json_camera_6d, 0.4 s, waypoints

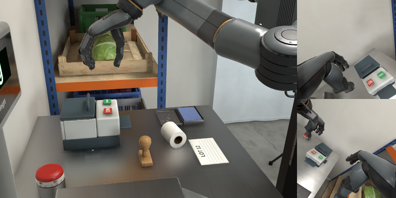R -18 -268 975, 0 91 41, -99 6 -14, 96, tips 17 -13 122, 29 106 124, 6 107 125, -18 107 121. L -112 -96 774, -5 92 40, 99 -2 15, 46, tips 17 -16 124, 26 -78 125, 6 -78 125, -15 -77 121. Camera 482, 0 -91 -40
{"right": {"position": [-0.018, -0.268, 0.975], "rotation": [0.153, 0.401, -0.903, -0.988, 0.061, -0.140], "gripper": 0.096, "thumb": [0.017, -0.013, 0.122], "index": [0.029, 0.106, 0.124], "middle": [0.006, 0.107, 0.125], "ring": [-0.018, 0.107, 0.121]}, "left": {"position": [-0.112, -0.096, 0.774], "rotation": [-0.147, -0.401, 0.904, 0.988, -0.016, 0.153], "gripper": 0.046, "thumb": [0.017, -0.016, 0.124], "index": [0.026, -0.078, 0.125], "middle": [0.006, -0.078, 0.125], "ring": [-0.015, -0.077, 0.121]}}

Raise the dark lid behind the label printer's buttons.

{"right": {"position": [-0.018, -0.268, 0.975], "rotation": [0.153, 0.399, -0.904, -0.988, 0.061, -0.140], "gripper": 0.096, "thumb": [0.017, -0.013, 0.122], "index": [0.029, 0.106, 0.124], "middle": [0.006, 0.107, 0.125], "ring": [-0.018, 0.107, 0.121]}, "left": {"position": [-0.153, -0.074, 0.843], "rotation": [-0.153, -0.400, 0.904, 0.988, -0.061, 0.140], "gripper": 0.037, "thumb": [0.017, -0.018, 0.124], "index": [0.027, -0.077, 0.125], "middle": [0.006, -0.077, 0.125], "ring": [-0.016, -0.076, 0.121]}}
